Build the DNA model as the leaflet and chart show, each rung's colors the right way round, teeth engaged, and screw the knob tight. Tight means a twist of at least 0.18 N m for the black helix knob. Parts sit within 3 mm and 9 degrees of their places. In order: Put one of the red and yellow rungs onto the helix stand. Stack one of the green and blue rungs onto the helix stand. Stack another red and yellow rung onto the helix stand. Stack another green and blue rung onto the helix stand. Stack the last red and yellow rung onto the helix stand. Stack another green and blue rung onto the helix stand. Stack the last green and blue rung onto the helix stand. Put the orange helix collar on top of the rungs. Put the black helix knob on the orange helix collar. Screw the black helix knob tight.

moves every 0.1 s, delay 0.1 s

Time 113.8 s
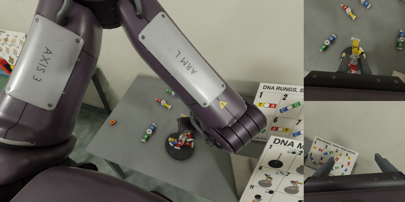C547 R700541263507520598590456502110e614533169 L535608315498588548600500506027e483501303 E526547

L499505500
L499505500
L499505499
L498505499e506502497
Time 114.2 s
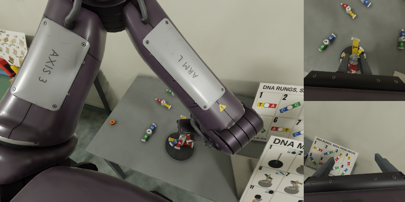C547 R700541263507520598590456502110e614533169 L535611315497588548600500506027e484502303 E526547

L498505500
L498505500
L499505499
L499505499
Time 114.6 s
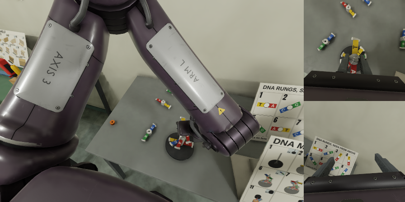C547 R700541263507520598590456502110e614533169 L535613315497588548600500506027e486503303 E526547

L499505499
L499505500
L499505500
L498505500
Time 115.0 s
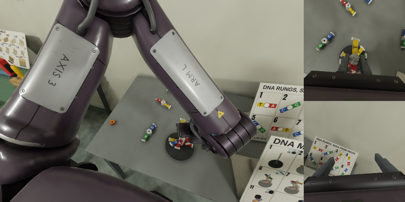C547 R700541263507520598590456502110e614533169 L535616315498588548600500506027e487504304 E526547

L498505500
L499505499
L499504499
L499504500
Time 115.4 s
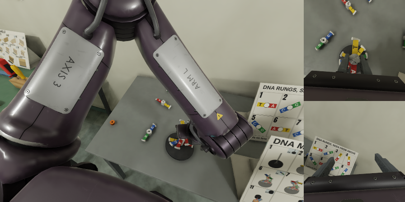C547 R700541263507520598590456502110e614533169 L535618315497588548600500506027e488506304 E526547

L499505500
L498505499
L498505499
L499505500
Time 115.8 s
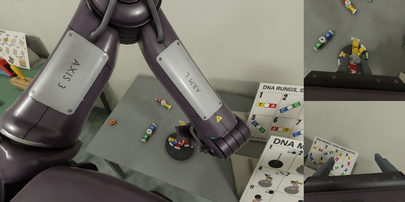C547 R700541263507520598590456502110e614533169 L535621315497588548600500506027e490507304 E526547

L499505500
L498505500
L498505499
L499505499
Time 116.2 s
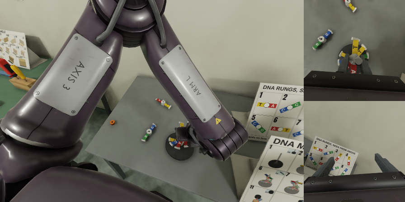C547 R700541263507520598590456502110e614533169 L535623315497588548600500506027e491509305 E526547

L499505499
L499505500
L499504500
L498503499
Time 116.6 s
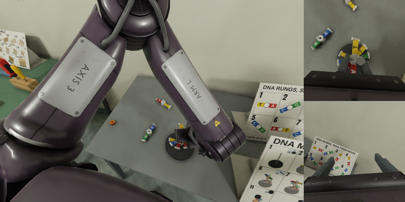C547 R700541263507520598590456502110e614533169 L535626315497588548600500506027e492510305 E526547

L498502499
hold
L499501500
hold
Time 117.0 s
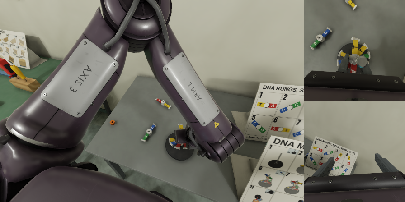C547 R700541263507520598590456502110e614533169 L535627315498588548600500506027e493511305 E526547

L498501499
L498502499
hold
L499502500
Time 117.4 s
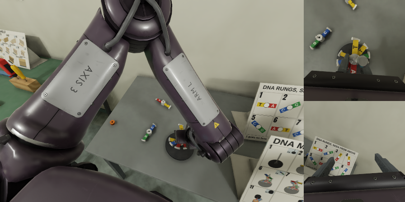C547 R700541263507520598590456502110e614533170 L535627315498587548600499506027e493512306 E526547

L499499500
hold
hold
hold
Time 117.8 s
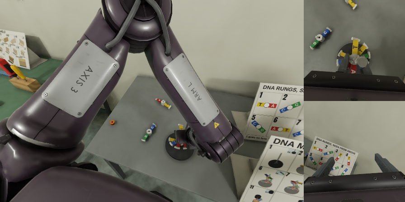C547 R700541263507520598590456502110e614533169 L535627315497588548600500506027e493512305 E526547

hold
hold
L498499499500500500533
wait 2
L499500500
hold
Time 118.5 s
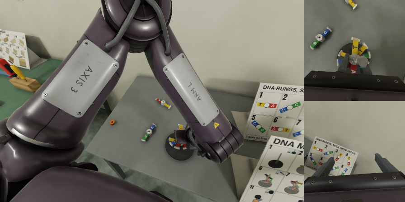C547 R700541262507520598590456502110e614533169 L535627315497588548600500506029e493512305 E526547

hold
hold
hold
L499496499
L499489499
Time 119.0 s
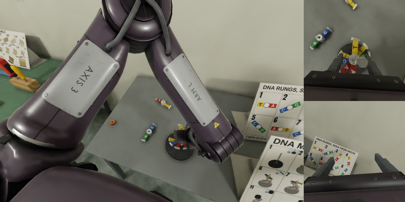C547 R700541262507520598590456502110e614533169 L535628315497588548600500506060e493512306 E526547

L498480500
L498471500
L499465500
L499463500
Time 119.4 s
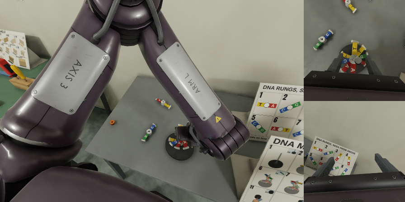C547 R700541262507520598590456502110e614533169 L535619315497588548600500506060e489507305 E526547

L499463500e485481491
L499463500
L498465499
L498470499e489483484
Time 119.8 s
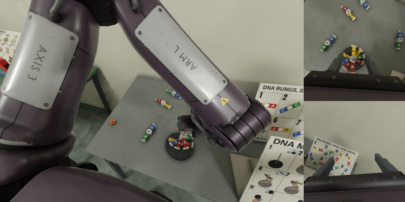C547 R700541262507520598590456502110e614533169 L535603315498588548600500506060e480499302 E526547

L499476500e492483480
L499482500e495489486
L499488500
L499494500
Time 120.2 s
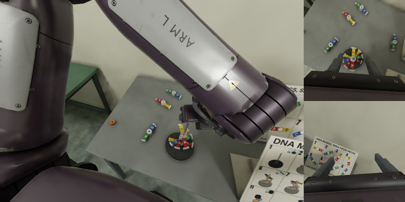C547 R700541263507520598590456502110e614533170 L535592315497588548600500506060e475492296 E526547

hold
hold
hold
L503496506
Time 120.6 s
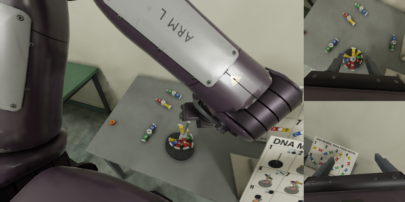C547 R700541263507520598590456502110e614533169 L535591315497588548600500506060e474491295 E526547

L508492514
L513492524
L518494531500501500500
L520496534500504500500
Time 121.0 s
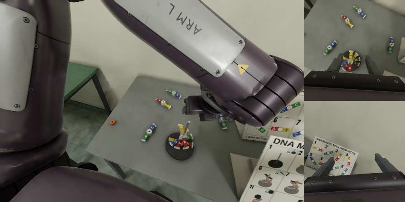C547 R700541263507520598590456502110e614533170 L539589322497588548600500506060e476492296 E526547

L520497534499506500500
L516497530499507499500e507506504
L512498525499508499500
L509498518499507499500
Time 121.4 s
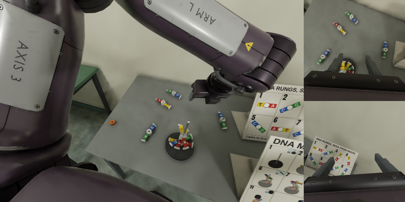C547 R700541262507520598590456502110e613533169 L548588336500588547600500498060e478495298 E526547

L506499513499505500500
L502500507
hold
hold
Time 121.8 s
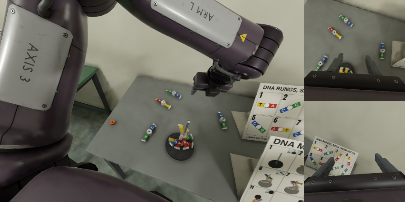C547 R700541262507520598590456502110e614533169 L551588342504589545600500491060e479496300 E526547

hold
hold
hold
B503498500
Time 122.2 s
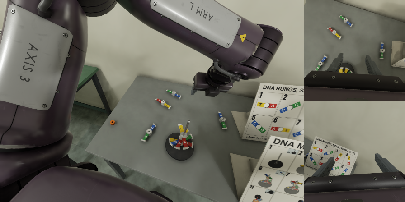C547 R700541262507520598590456502110e614533169 L551588342504589545600500491060e479496300 E526547

B511490500
L500500500 B522480500
L503502501500500500500 B532472500
B539466500
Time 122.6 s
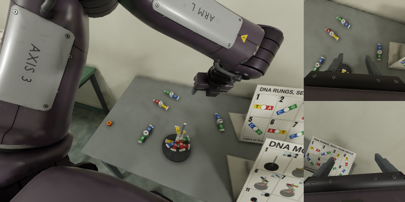C547 R701540263508519598590456502110e614534170 L553587343505589545600500491060e480497300 E526547

B543463500
B542464499
B536468499
B528475500
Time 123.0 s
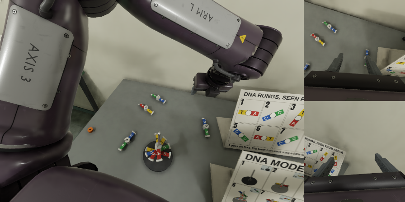C547 R700542263507520598590457502110e610533168 L551588342504589545600500491060e475496298 E526547

B518484500
hold
L496498499
hold
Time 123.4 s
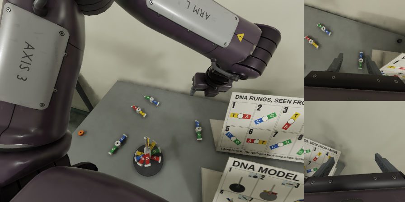C547 R699541262507520598590457502110e612533168 L550588342504589545600500491060e477496300 E526547

hold
hold
hold
hold
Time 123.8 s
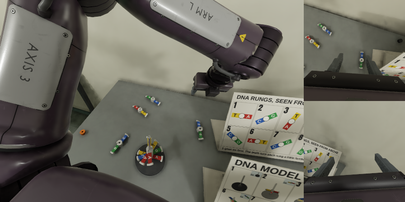C547 R701541262507520598590456502110e614533169 L551588342504589545600500491060e479496300 E526547

hold
hold
hold
L501506499
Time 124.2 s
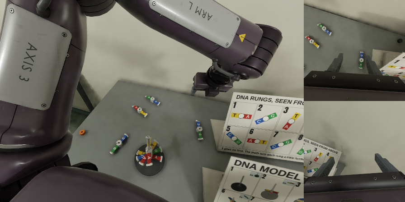C547 R700541262507520598590456502110e614533169 L551587342504589545600500491060e479496300 E526547

L503515498
L505523497
L506528496
L506530496
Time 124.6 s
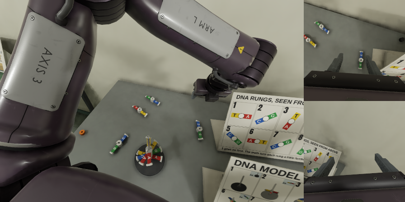C547 R700541262507520598590456502110e614533169 L553595342504589545600500491060e482499302 E526547

L505530496
L505531497e515524512
L505531497
L506531497
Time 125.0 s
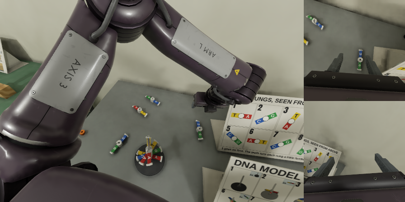C547 R700541262507520598590456502110e614533169 L556609340504589545600500491060e488507306 E526547

L506530497e514529511
L506531497e511536516
L505531497e511534512
L505531497e511533509
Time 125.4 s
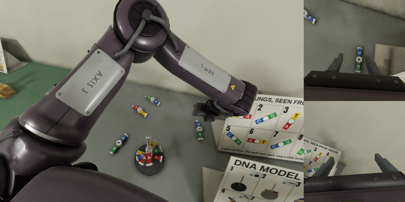C547 R700541262507520598590456502110e613533169 L559623339504589545600500491060e493519311 E526547

L504530497e509535509
L503527497e506534508
L503521498e505529505
L502515499e503521503
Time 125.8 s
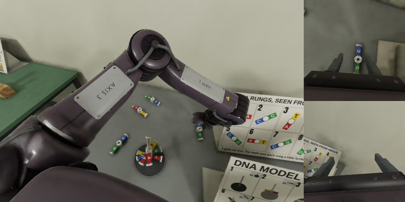C547 R700541262507520598590456502110e613533169 L562636338504589545600500491060e496534315 E526547

L500511499e503515501
L499505499
hold
hold
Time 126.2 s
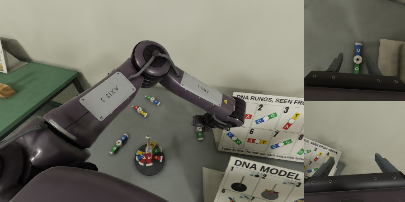C547 R700541262507520598590456502110e613533169 L562640338504589545600500491060e497540316 E526547

hold
L500503500500501500500
L501507499
L501511498
L502513498e506516498
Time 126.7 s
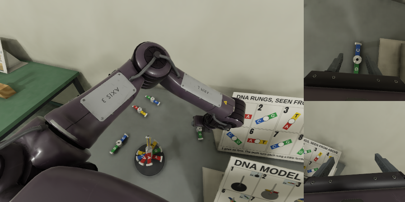C547 R700541262507520598590456502110e613533169 L563641338505589545599500490060e497541316 E526547

L502515499e504522500
L502515499
L502513499
L502510498
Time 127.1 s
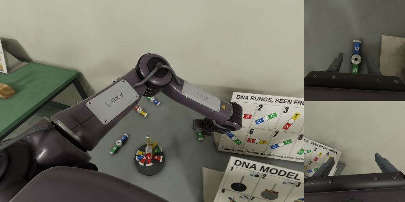C547 R700541262507520598590456502110e613533169 L564648338504589545599500490060e499548316 E526547

L501507498
L500505499e502510499
L500502499
hold
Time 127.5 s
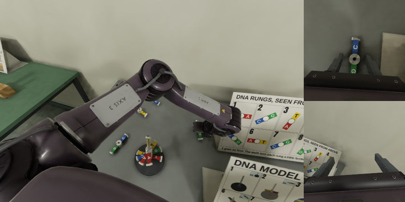C547 R700541262507520598590456502110e613533169 L566652337504589545599500490060e500551315 E526547

hold
L498499500500500500460
L498499500500500500460
L498499500500500500460
L499499500500500500460
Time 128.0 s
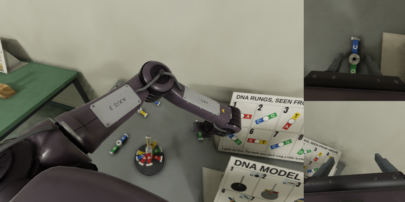C547 R700541262507520598590456502110e613533169 L566652337504589545599500490055e500552315 E526547

L499499499500500499460
hold
hold
hold
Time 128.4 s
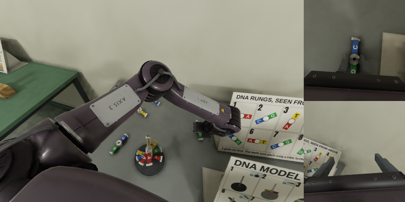C547 R700541262507520598590456502110e613533169 L566652337505589545599500490027e499552315 E526547

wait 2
L497491501
L495480502
L492469504
R497499499 L489461504
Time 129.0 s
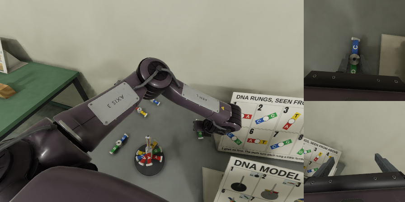C547 R700541262507520598590456502110e613533169 L565648337505589545599499490027e498549316 E526547

L486458503500499501500
L484459502500497501500e488470502
L481461501500495500500e490465498
L479461500500493500500e491460493
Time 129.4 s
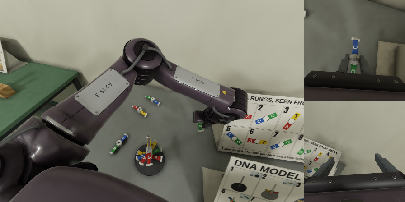C547 R700541262507520598590456502110e614533169 L560631339504589545600500491027e492537319 E526547

L477462499500492500500e492457488
L476463498500491500500e492456483
L474465495500490501500e491459481
L472466493500489501500e489463481
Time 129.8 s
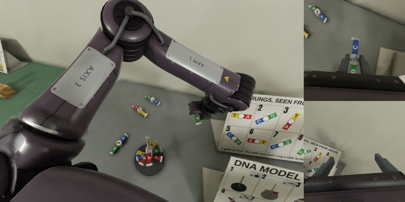C547 R700541262507520598590456502110e614533169 L551615339499589546600499503027e486518315 E526547

L470468491500488500500e486469484
L468470488499488500500e485472484
L468473483499487500500e486473481
L468475480500486500500e488474477
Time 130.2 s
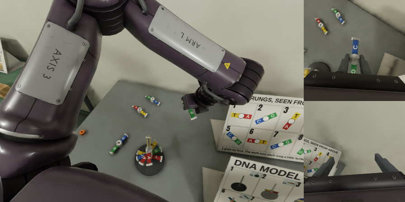C547 R700541262507520598590456502110e614533169 L538601335491589545598499520027e479503308 E526547

L468478477500486501500e488475475
L468480475500486501500e487478478
L467484474500487500500e485484486
L466488472499487500500e484486486
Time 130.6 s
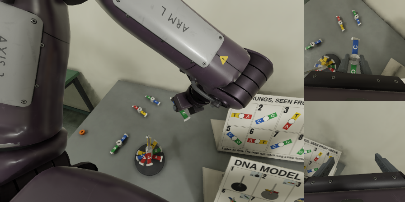C547 R700541262507520598590456502110e614533169 L525591325482589542592499540027e472492298 E526547

L465493471499488500500e485488485
L466497470499489500500e485492491
L467503470499490500500e488497499
L470507470500491501500e491500504
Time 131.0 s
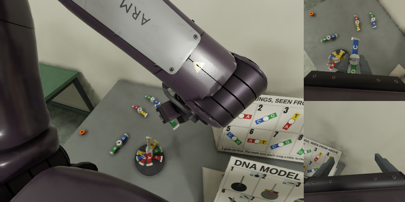C547 R700541263507520598590456502110e614533170 L510587313475589538583499556027e463486293 E526547

L474509474500494501500e495502504
L479509479499497500500e496502504
L485509484e498502504
L489508489
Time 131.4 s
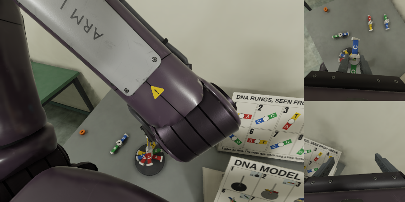C547 R700541263507520598590456502110e614533170 L499591302471589536577500563027e459487294 E526547

L493504495
L497501498
hold
hold
